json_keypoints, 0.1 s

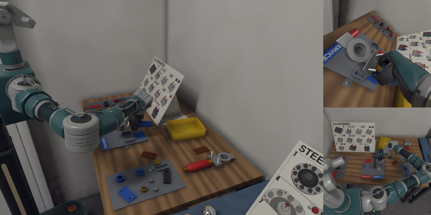R 457 -242 939, 0 0 -100, 20 98 0, 0, tips 15 37 121, 23 48 122, 4 47 121, -10 44 57, -22 41 51. Base. Camera 51 -1087 1530, 49 74 -46, 83 -56 -1
{"arm": {"points": [456.4, -241.4, 1058.9, 454.7, -251.6, 938.9, 458.8, -232.0, 938.9], "thumb": [15.0, 37.3, 120.5], "index": [23.4, 48.3, 122.3], "middle": [4.4, 47.2, 121.2], "ring": [-9.9, 43.8, 56.5], "little": [-21.8, 41.4, 50.8]}, "base": [0.0, 0.0, 0.000]}

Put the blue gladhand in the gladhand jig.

{"arm": {"points": [452.2, -237.3, 1057.0, 455.5, -251.6, 937.5, 459.6, -232.0, 936.9], "thumb": [16.1, 66.5, 106.4], "index": [18.1, 32.1, 113.3], "middle": [5.2, 37.5, 114.9], "ring": [-9.8, 43.2, 56.6], "little": [-21.4, 41.5, 50.7]}, "base": [0.0, 0.1, 0.000]}
